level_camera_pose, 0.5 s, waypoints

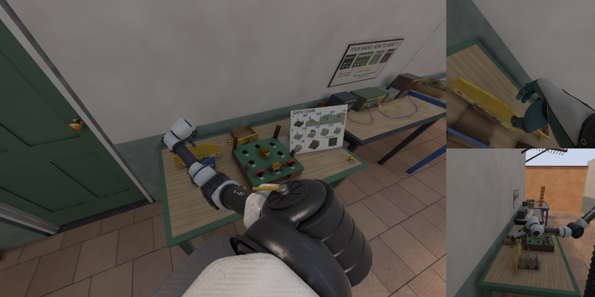R -171 591 619, 27 96 12, -35 -1 94, 36, tips 15 21 125, 23 73 125, 6 73 125, -10 40 66, -21 39 60. Base. Head -46 46. Camera 784, 0 72 69, 100 0 0
R457648405527596512465499594036t500500500i500500500m500500500r500500500l500500500 B500500500 E500500

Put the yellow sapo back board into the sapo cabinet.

R461660406528595511465500594036r499500500l500499500
